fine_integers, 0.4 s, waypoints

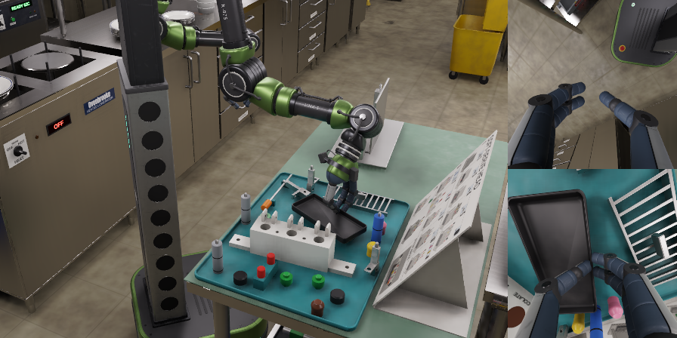R 295 -526 938, 0 0 -100, 93 38 0, 0, tips 0 -8 144, 12 6 146, -12 6 146. L 249 226 911, 19 1 -98, -98 -4 -19, 20, tips 0 19 145, 12 -18 147, -12 -18 147. Base. Camera -266 -1610 1772, 25 82 -51, 96 -29 0
29472,-52624,93831,-17498,-26067,-17,0,0,-845,14389,1152,594,14561,-1152,588,14562,24947,22622,91088,-21581,20730,-1996,2030,0,1899,14528,1151,-1842,14699,-1152,-1842,14699,0,0,0

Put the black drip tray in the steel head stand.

30327,-50758,101341,-16530,-27156,314,79,0,1041,13367,1151,-905,13862,-1151,-807,13902,24942,22640,91078,-21586,20734,-2001,2082,0,1922,14535,1151,-1832,14704,-1152,-1832,14704,5,9,1
